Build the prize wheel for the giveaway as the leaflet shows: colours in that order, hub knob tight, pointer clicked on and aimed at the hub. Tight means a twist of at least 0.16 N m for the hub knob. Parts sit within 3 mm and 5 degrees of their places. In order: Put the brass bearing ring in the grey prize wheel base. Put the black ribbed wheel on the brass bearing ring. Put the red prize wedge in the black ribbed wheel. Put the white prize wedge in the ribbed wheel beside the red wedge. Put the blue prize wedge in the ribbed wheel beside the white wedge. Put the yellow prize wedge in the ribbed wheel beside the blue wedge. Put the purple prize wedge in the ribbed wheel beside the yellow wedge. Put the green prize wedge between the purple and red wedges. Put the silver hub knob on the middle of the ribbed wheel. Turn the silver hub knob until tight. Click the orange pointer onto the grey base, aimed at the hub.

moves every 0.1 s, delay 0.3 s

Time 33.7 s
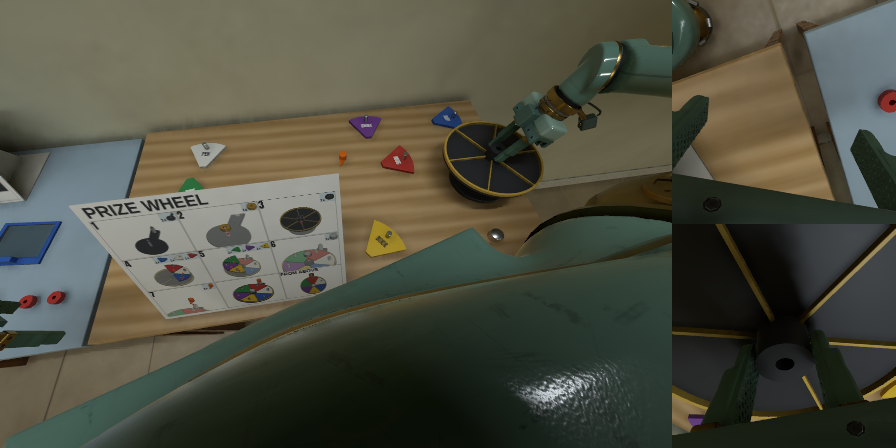C564 R606616352471596500499500400040e628531287 L363615253501600499409501541110e371539183

hold
hold
R500503500
R500508500
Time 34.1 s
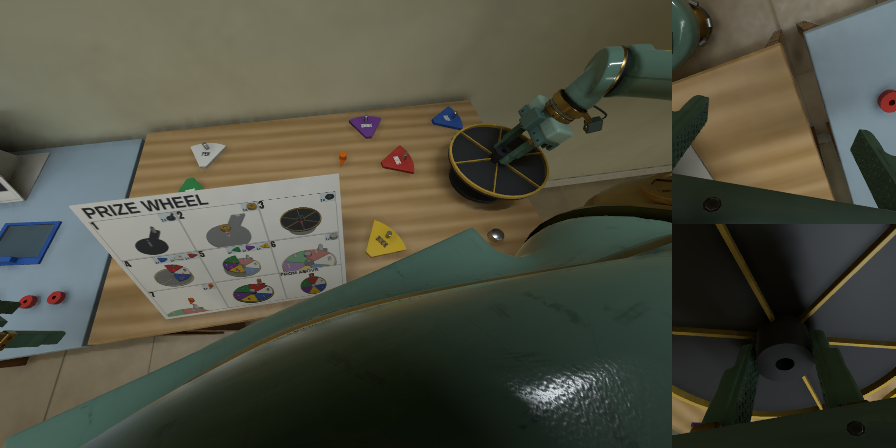C564 R608616352471596500499500400040e628531287 L363615253501600499409501541110e371539183

R500511500
R500510500
R501507500
R501504500
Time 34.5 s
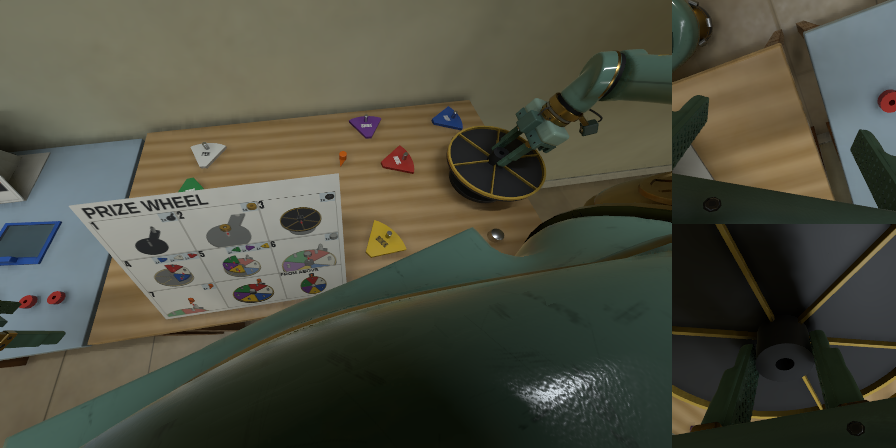C564 R608620352471596500499500400040e628533288 L363615253501600499409501541110e371539183

R501503499
R500503499
hold
hold
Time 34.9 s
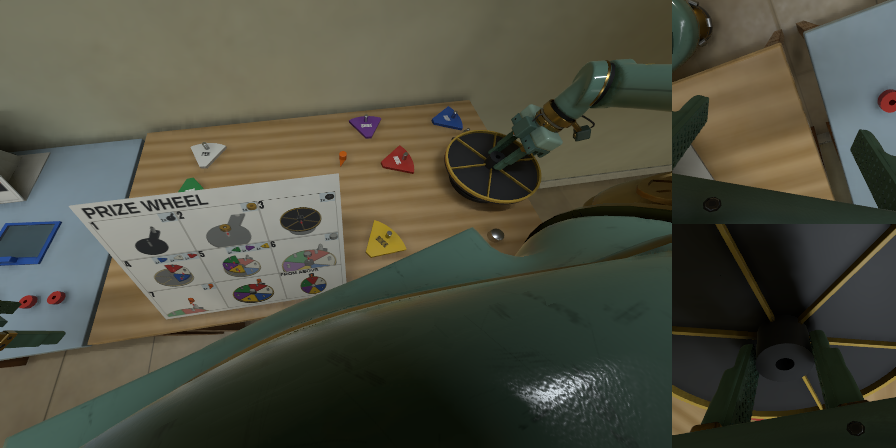C564 R608623353471596500499500400040e627534289 L363615253501600499409501541110e371539183

hold
R500506499
R500514499
R500515499
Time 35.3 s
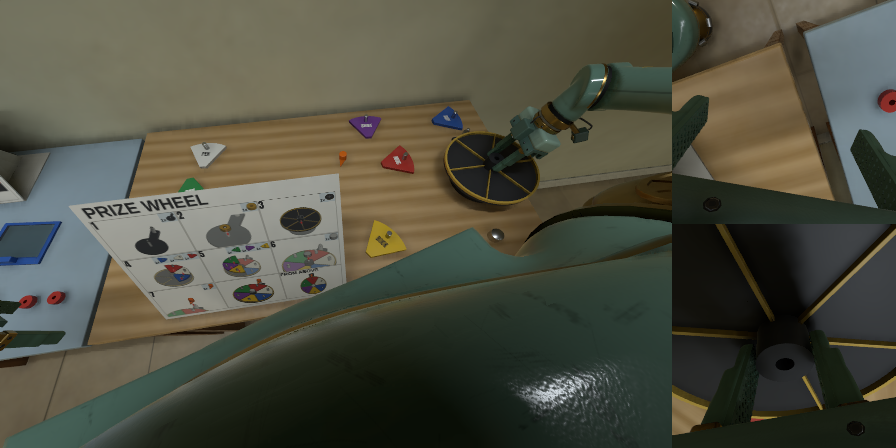C564 R608624353471596500499500400040e627534290 L363615253501600499409501541110e371539183

R500511499
R501507500
R500505500
R500502500
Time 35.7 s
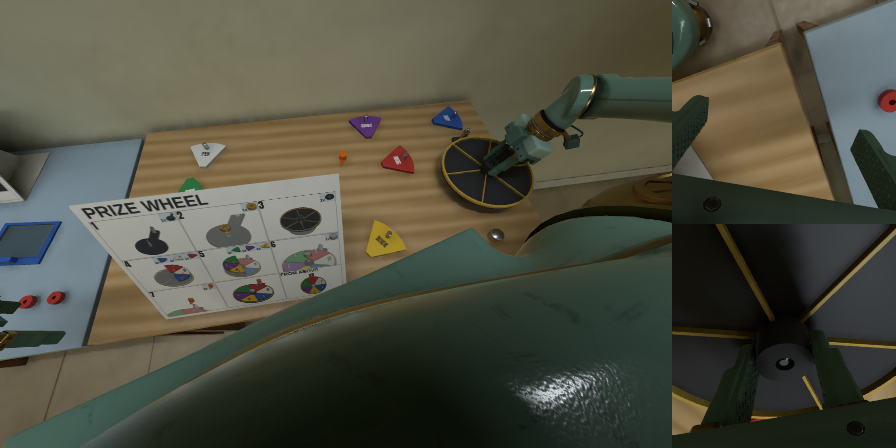C564 R608629353471596500499500400040e626537291 L363615253501600499409501541110e371539183

R500501500
hold
hold
hold
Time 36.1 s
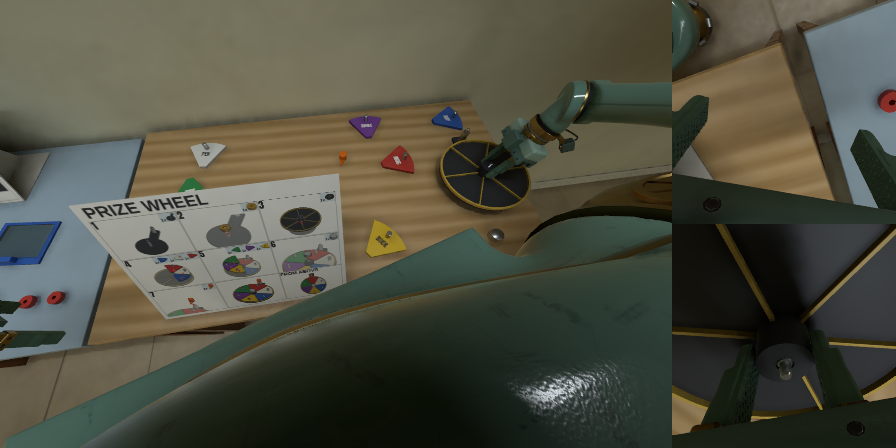C564 R608632353471596500499500400040e625538292 L363615253501600499409501541110e371539183

R500499500500500500514
R500499500500500500511
hold
hold
R500494499
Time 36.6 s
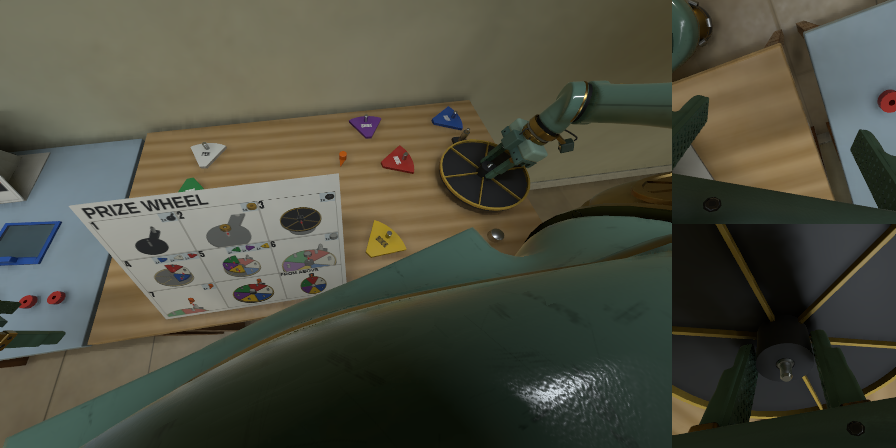C564 R608632353471596500499500400054e626538293 L363615253501600499409501541110e371539184

R500483499
R493473502500502500500
R480469506500507499500
R473475509500516497500
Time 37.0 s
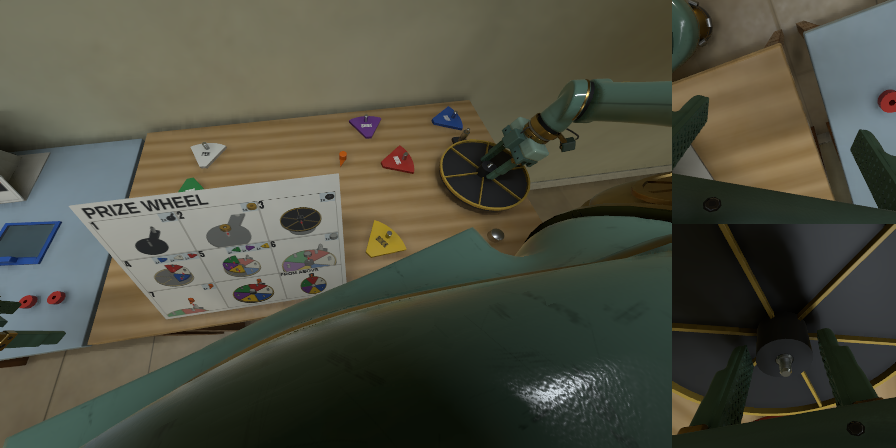C564 R608628353471596500499500400051e626537291 L363615253501600499409501541110e371539183

R473485510499527496500
R473494511498534495487
R471498512498537495500
R468500512497538495500
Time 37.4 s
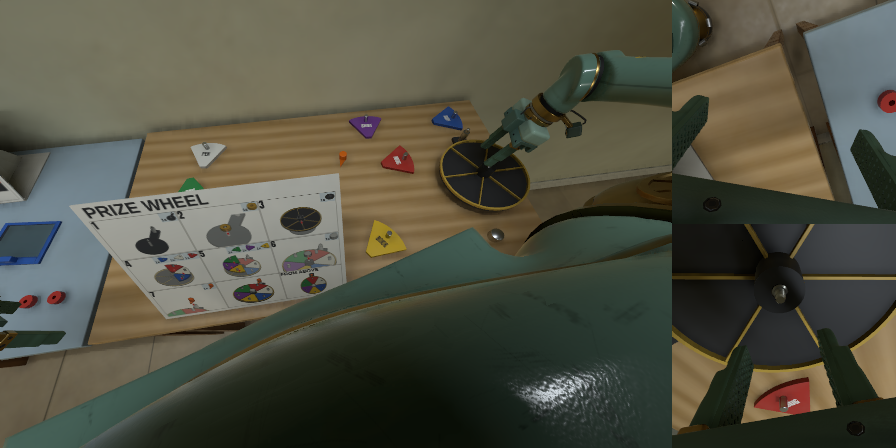C564 R598618357477597507470500405050e627533289 L363615253501600499409501541110e371539184

R464501512496538496500
R463501513496537496500
R463501512496537496500e481520527
R464500511495537497500
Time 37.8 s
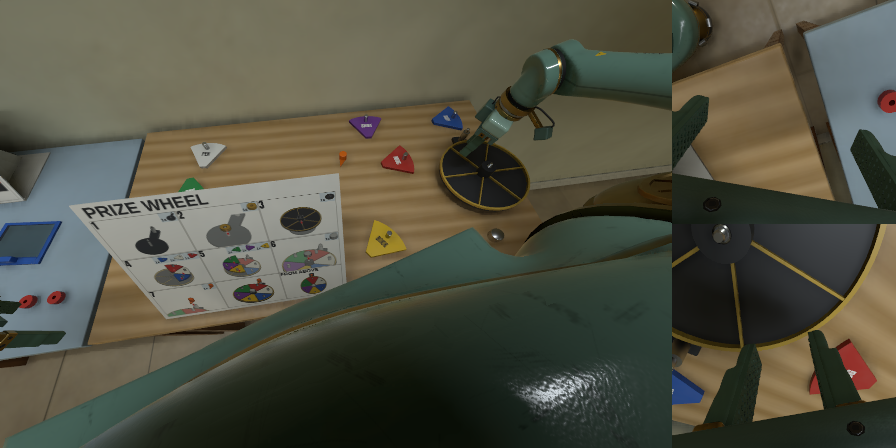C564 R585618361488599511429499429038e624539295 L363615253501600499409501541110e371539184

R465499510495538498500
R470501507494538499500
R476501505494537500500
R477506505495532500500
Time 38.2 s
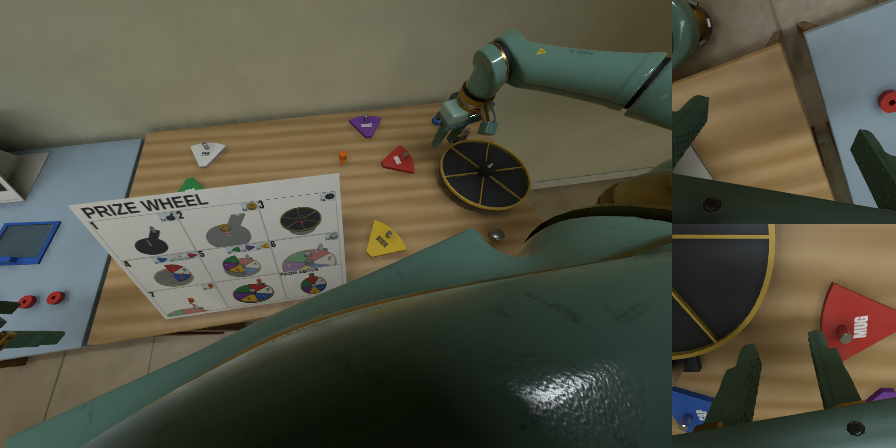C564 R570618366498600508403500477038e615547306 L363614253501600499409501541110e371539183

R473513508496523500500
R475520508498514500500
R485524506
R495520502
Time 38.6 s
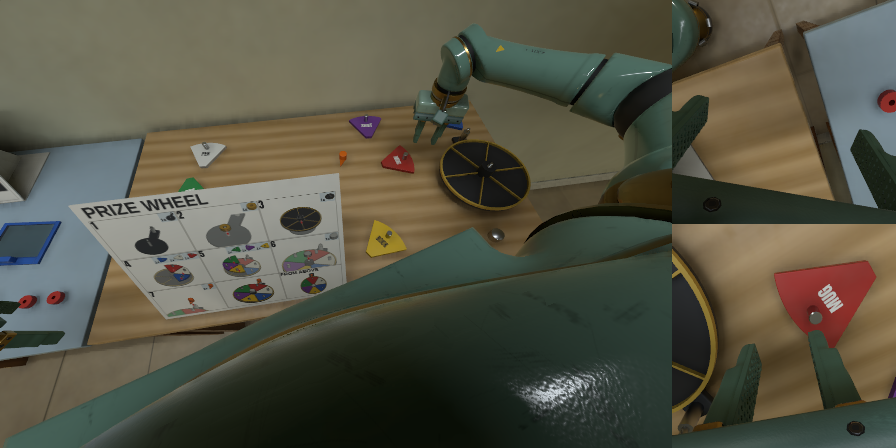C564 R559621369500600500403500522038e605553315 L363614253501600499409501541110e371539183

R499510500
hold
hold
hold
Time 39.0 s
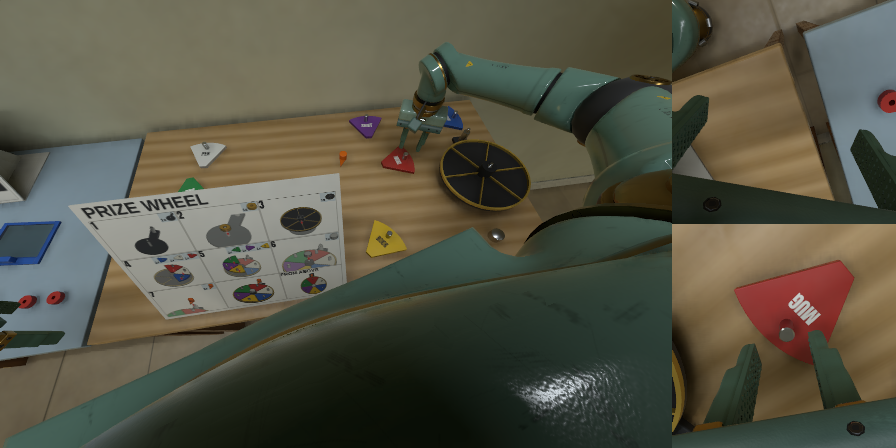C564 R555629371500600500404500527038e601557317 L363614253501600499409501541110e371539183

R500509499
R499518500
R499523500
R500522501
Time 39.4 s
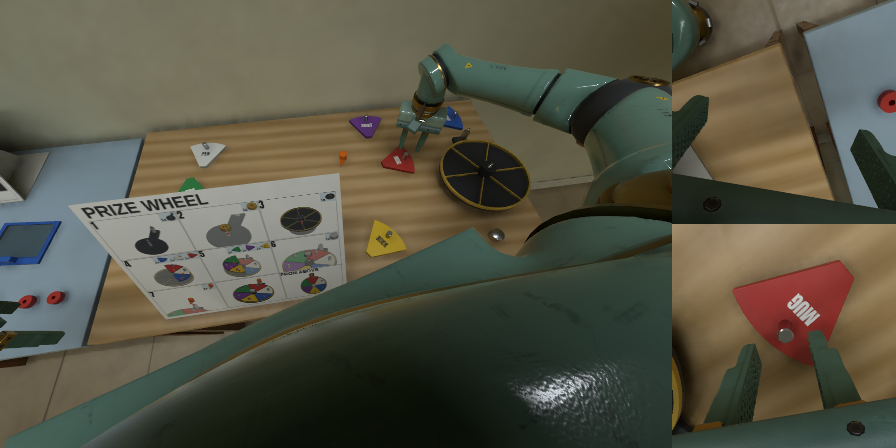C564 R555630371500600500404500527038e600558317 L363614253501600499409501541110e371539183

R500516500
R500508500500500500462
hold
hold
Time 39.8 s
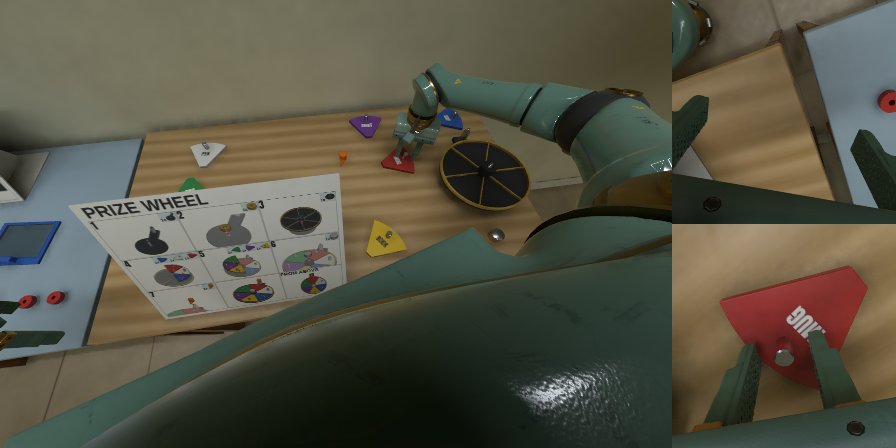C564 R555639371500600500404500527038e598562317 L363614253501600499409501541110e371539183

hold
R500498500
R501486501
R503471501
R509456501
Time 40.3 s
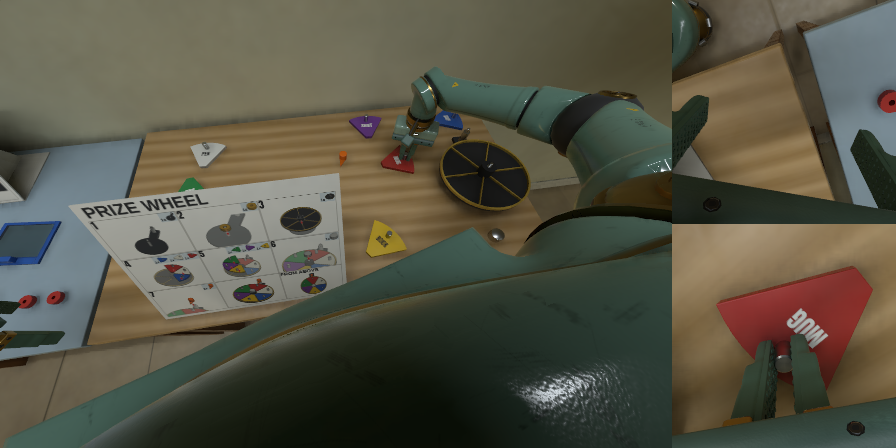C564 R555640371500600500404500527013e597562317 L363614253501600499409501541110e371539183

R515449500500498500500
R522459501500485500500
R528475502500471499500
R537488504501463498500
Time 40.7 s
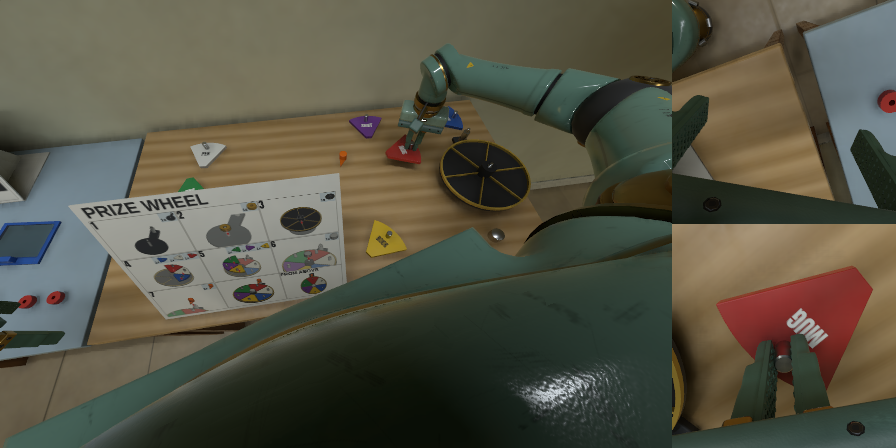C564 R558623371500600501403500526013e603554316 L363614253501600499409501541110e371539183

R545494506501461498500
R550498507502460498500
R550499507502460498500
R548499506503460499500
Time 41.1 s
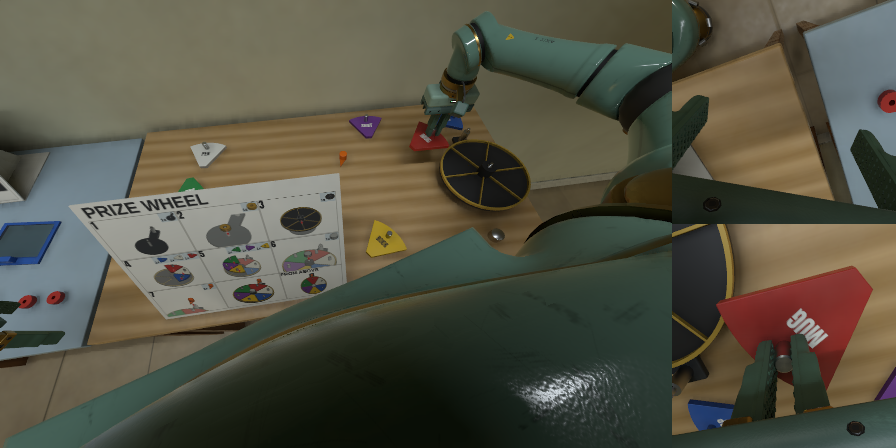C564 R573617373502600502403502477013e610548312 L363614253501600499409501541110e371539183

R545498506503460499500
R538500504503461499500
R530503503502464499500
R524509501501477500500
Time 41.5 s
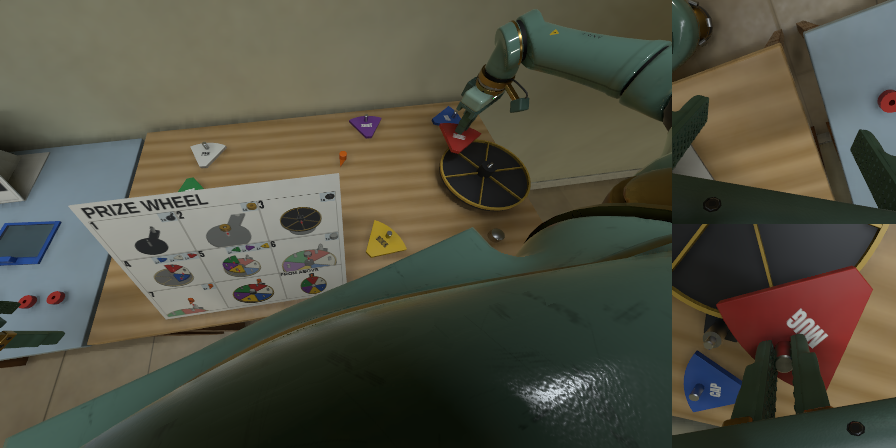C564 R593616376501600507432505427013e616544306 L363614253501600499409501541110e371538183

R520513500
R512510499
hold
hold
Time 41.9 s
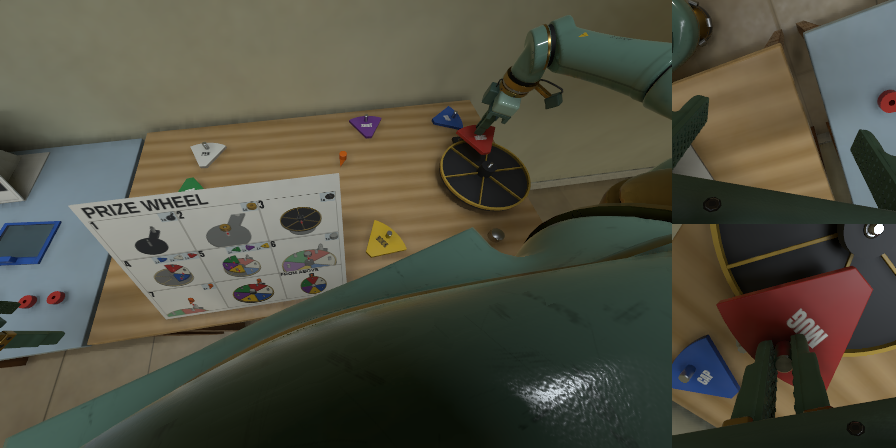C564 R604620377498600508460507408013e618544304 L363614253501600499409501541110e371538183

R500499500
hold
R500501500
R500509500
R500517500
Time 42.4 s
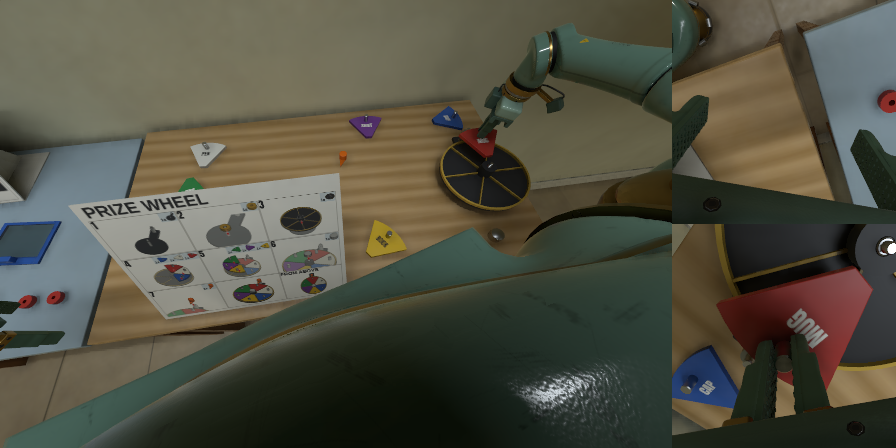C564 R605621377499600508460507409013e618544304 L363614253501600499409501541110e371539183

R500519500
R501515500
R501510498
R500506497498500499500
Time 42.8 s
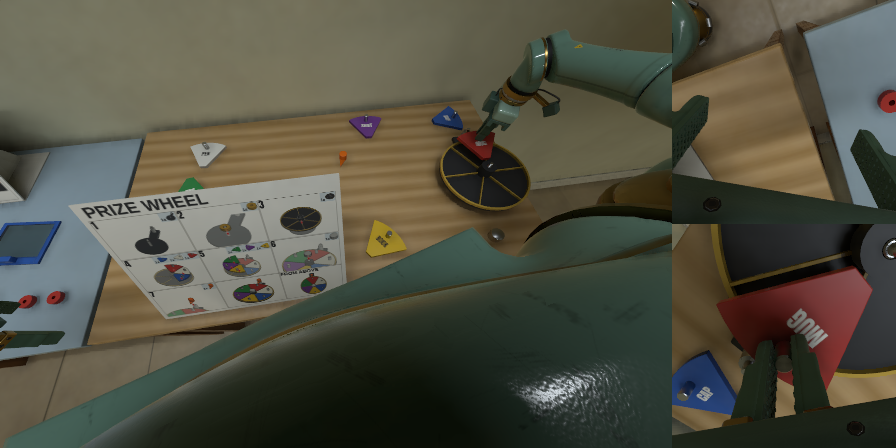C564 R605626377498600508460507409013e617547305 L363614253501600499409501541110e371539183

R501506498495499499500
R500506500493500499500
R500504501495500499500
hold
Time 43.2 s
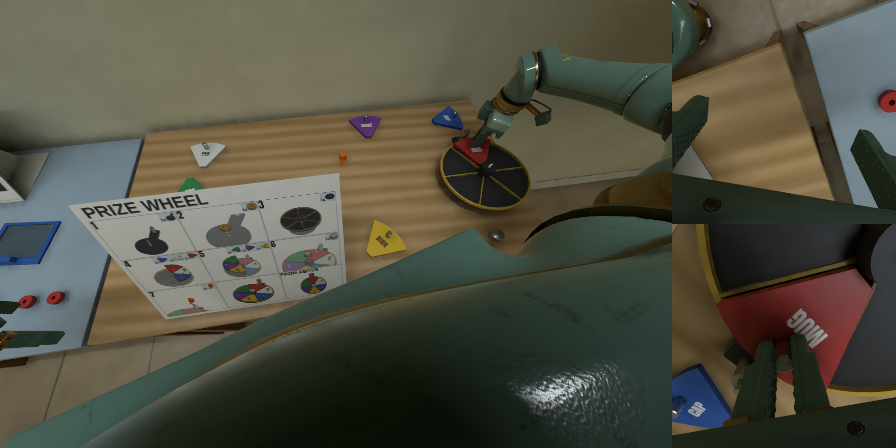C564 R605630376499600506460505408013e615549307 L363614253501600499409501541110e371539184

hold
R500499499500500500500
R500500499499500500515
R500500500500500500512
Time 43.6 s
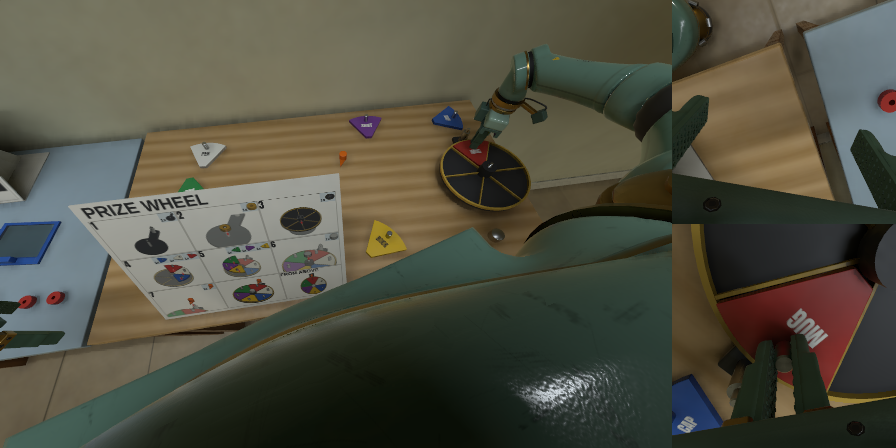C564 R606632376500600500461500408013e612550309 L363614253501600499409501541110e371538183

hold
hold
R500497499
R500489499
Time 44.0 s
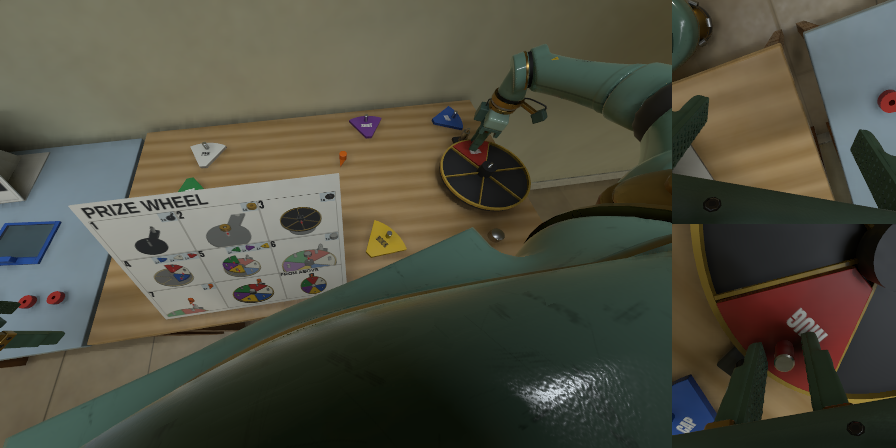C564 R605632376500600500461500408025e612550309 L363614253501600499409501541110e371539183

R498478499
R490467501
R479460503499500500513
R464462505
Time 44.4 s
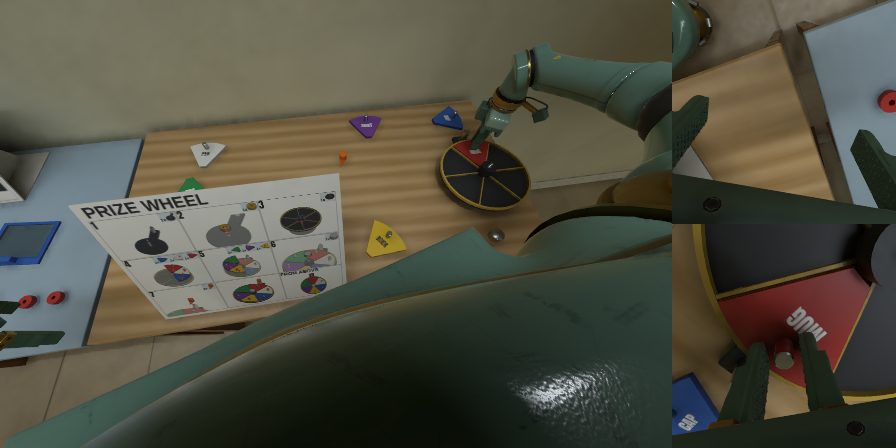C564 R605629376500600500461500408025e614548308 L363614253501600499409501541110e371539183

R453469505
R448475506
R448478507
R449477508
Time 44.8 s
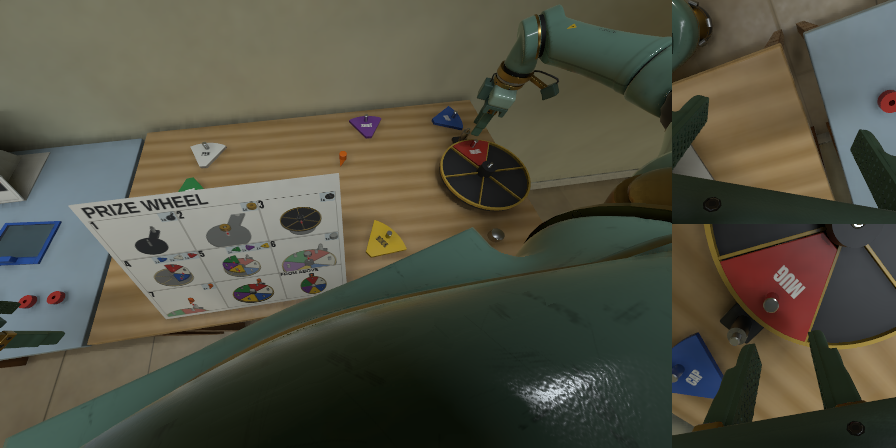C564 R594613378500600500461500408038e613544310 L363614253501600499409501541110e371539183

R450476509
R451476509
R454479508
R463484506
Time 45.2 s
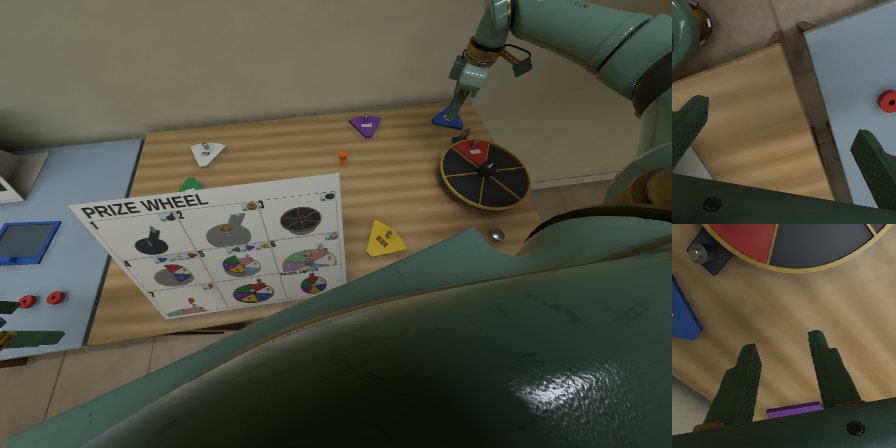C564 R573603381500600500461500408038e604544317 L363614253501600499409501541110e371539183

R474489504
R487494502
R496498500
hold
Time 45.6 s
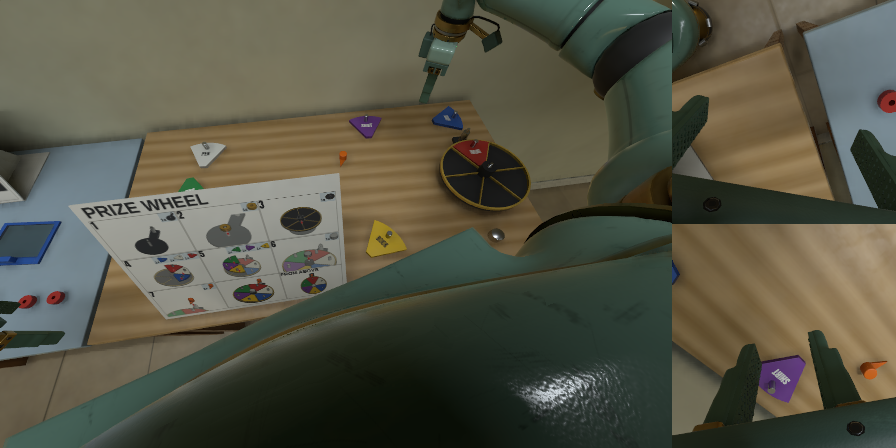C564 R555596384500600499461500408038e595542324 L363614253501600499409501541110e371539183

hold
B500501501
B503507506
B508519516
B512532526
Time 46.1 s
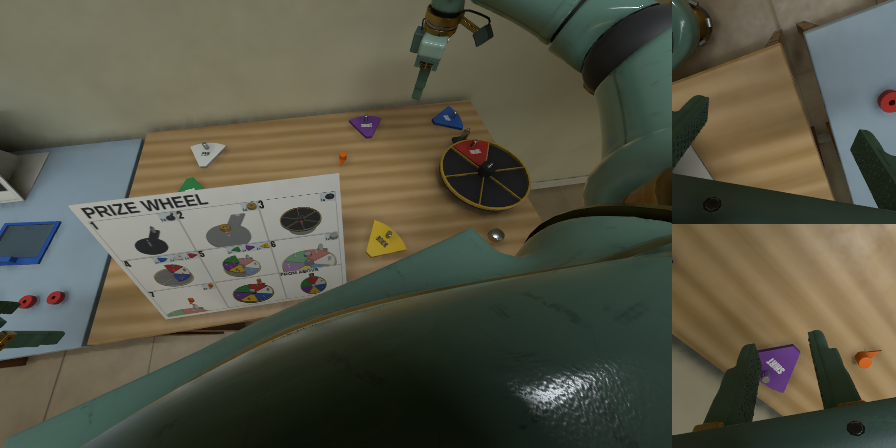C564 R553595384500600499461500408038e594542325 L363614253501600499409501541110e371539183

B516543536
B519551543
B521556546
B521557547
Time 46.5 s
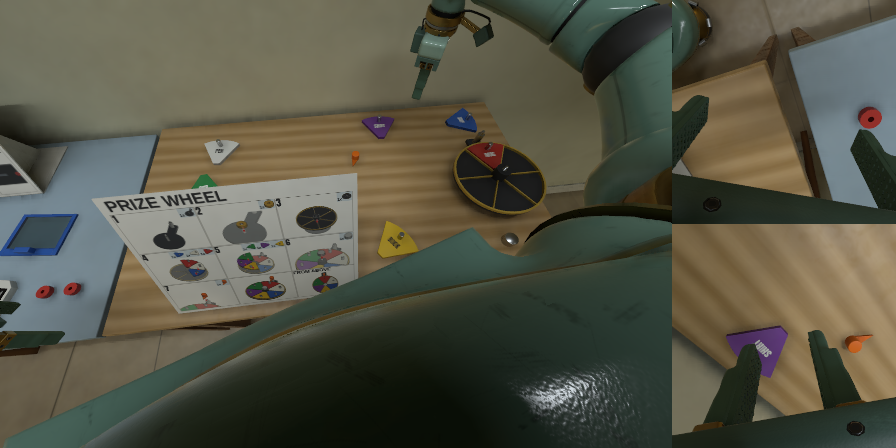C564 R553595384500600499461499408038e589542326 L363614253501600499409501541110e368539181

B520554545
B517546539
B514537531
B509525521
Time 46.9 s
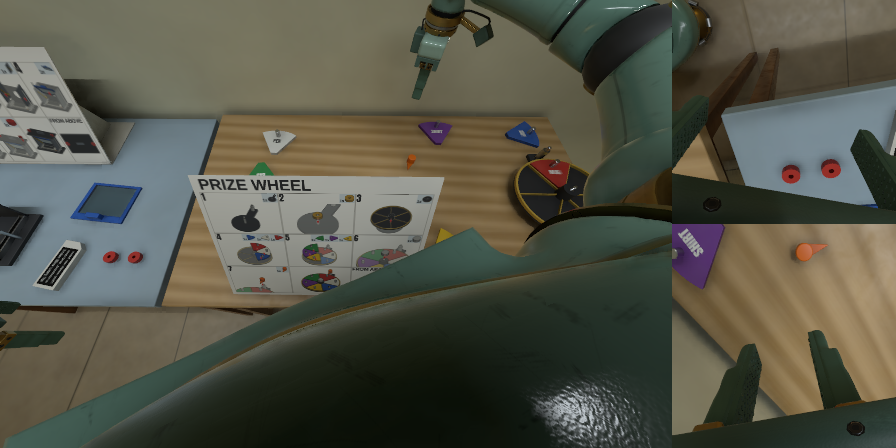C564 R553595384500600499461499408038e590542326 L363614253501600499409501541110e369538181

hold
hold
hold
hold
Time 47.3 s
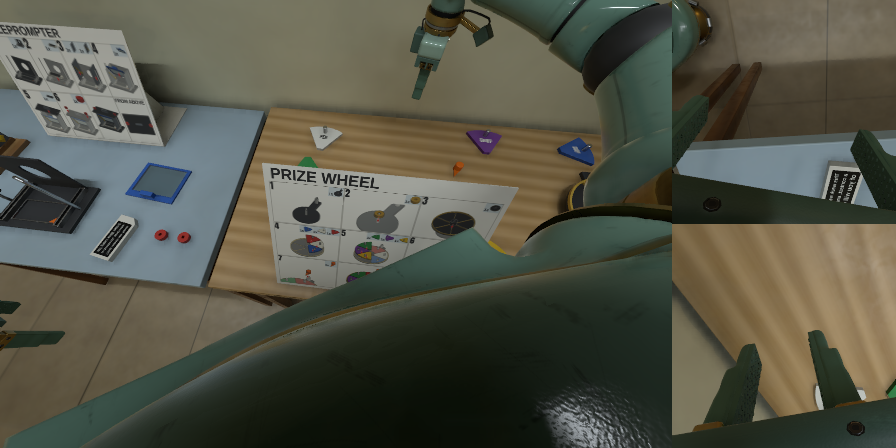C564 R553595384501600499461500408038e595542325 L364615253502600499409502541110e372538183

hold
hold
hold
hold
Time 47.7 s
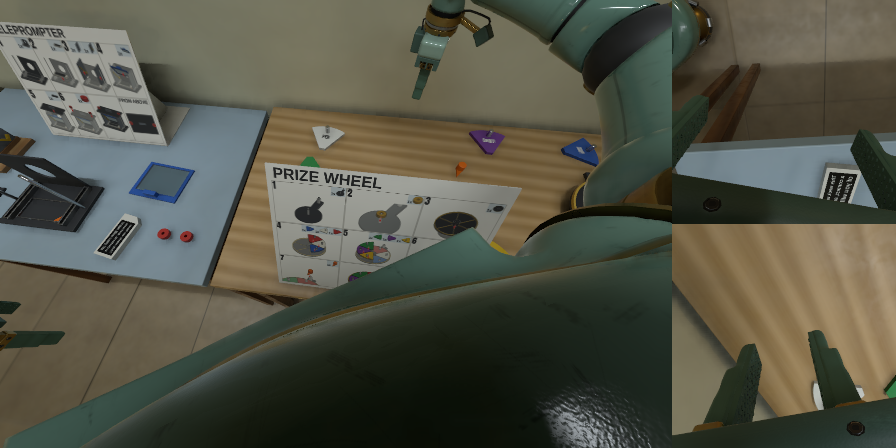C564 R553595384500600500461500408038e594542325 L363615253501600499409501541110e371539183

hold
hold
R494503501500492499500
R487508504499483497500
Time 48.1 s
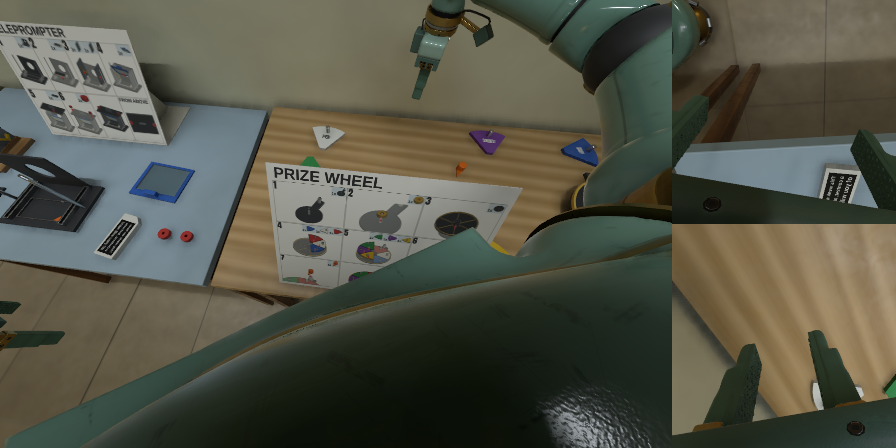C564 R553595384500600500461500408038e594542325 L363614253501600499409501541110e371539183

R478511506499473495500
R472513507499465494500
R469514507500462493500
R468514508502461493500
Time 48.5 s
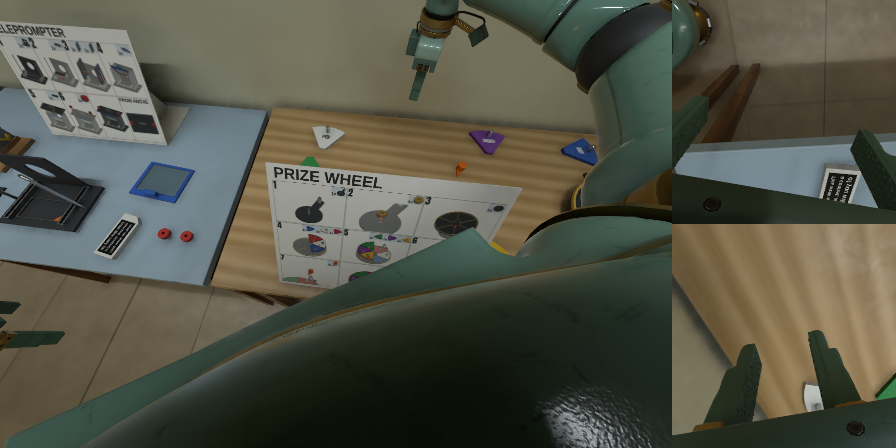C564 R547598386504600499482500402038e588542328 L363614253501600499409501541110e371539183

R468515508503461494500
R467516509503461494500
R466515509504461494500
R466514509505461495500
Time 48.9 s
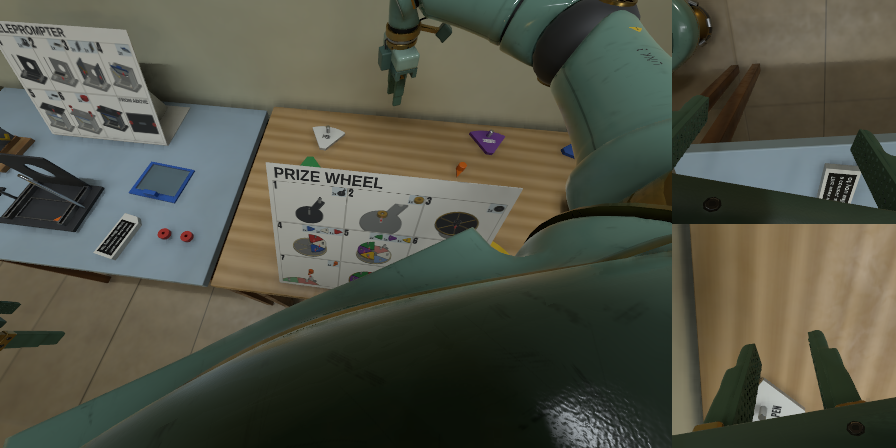C564 R536603389513599504532500405038e575543332 L363614253501600499409501541110e371539183

R467515510506462496500
R467515510506462497500
R466516509506461498500
R467515508507461499500
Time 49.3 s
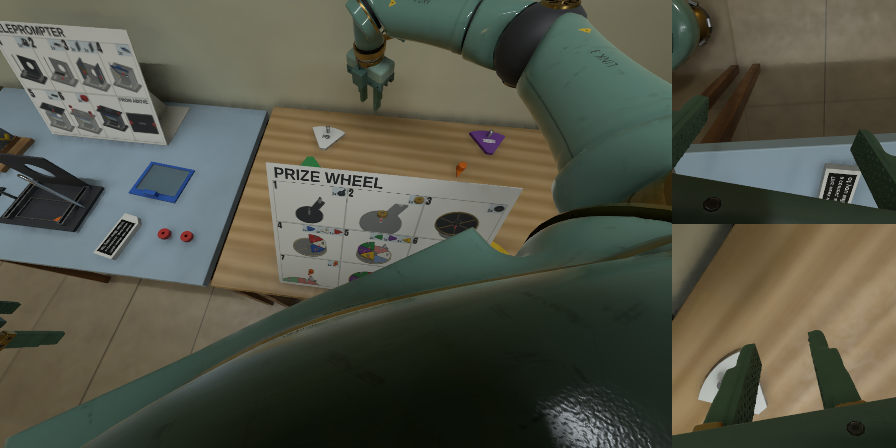C564 R521610393515597518579499438038e564545334 L363614253501600499409501541110e371539183

R472513506508461500500e500514498
R477511506508462501500
R478512506506466501500
R477515506505473502500
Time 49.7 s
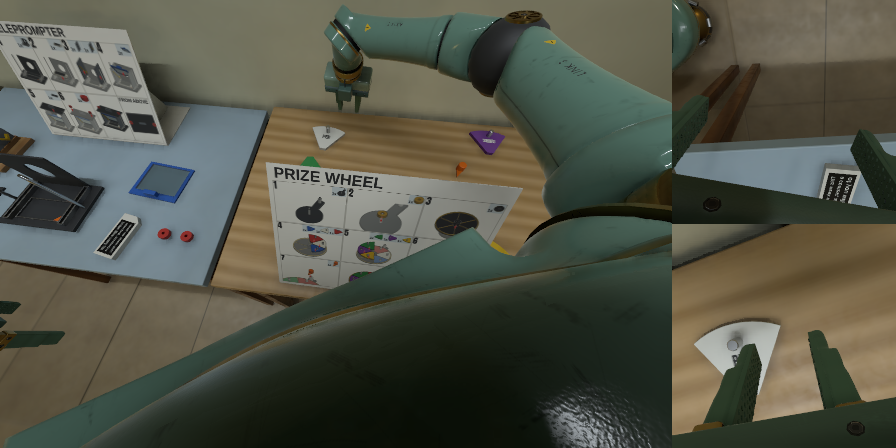C564 R507617396504595532600499491038e560550333 L363614253501600499409501541110e371539183

R479520504503484502500
R484523503
R492515502
R498505500
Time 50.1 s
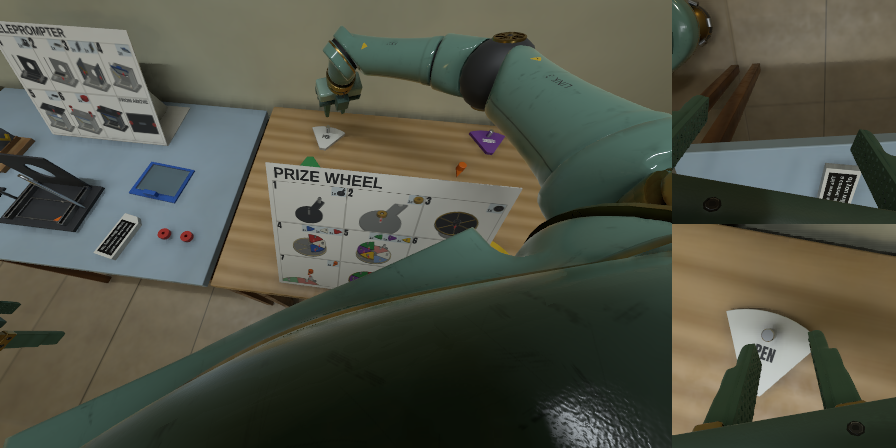C564 R497623399486592538593499536038e557555332 L363614253501600499409501541110e371539183

hold
hold
R501508502
R501516503
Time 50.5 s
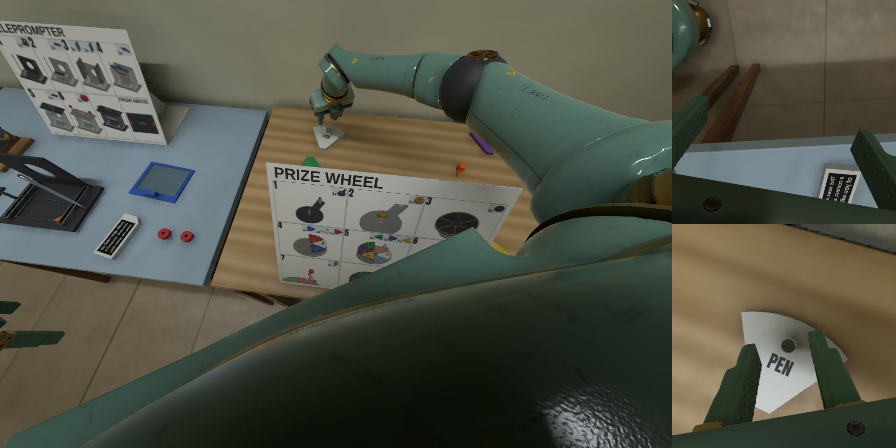C564 R494628399485591538593500537038e553557331 L363614253501600499409501541110e371539183

R501522501
R500521500
R499516499
R499508500
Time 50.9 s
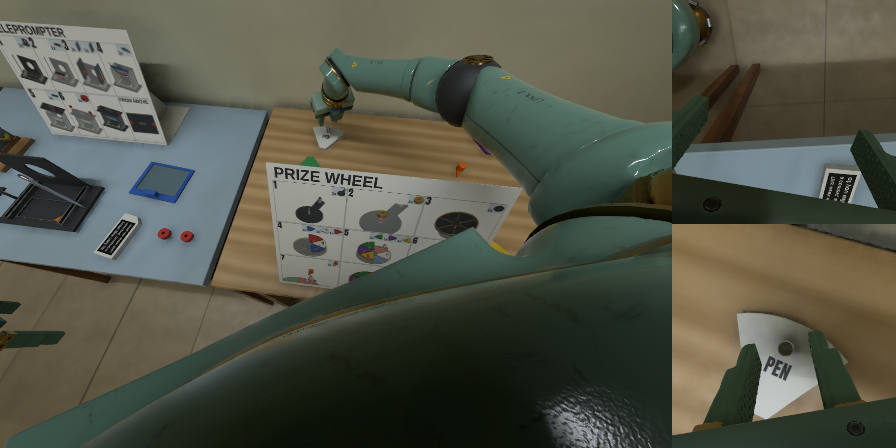C564 R495634400485591538593500537038e550561330 L363614253501600499409501541110e371539183

R500503500
hold
hold
R500499500500500500462
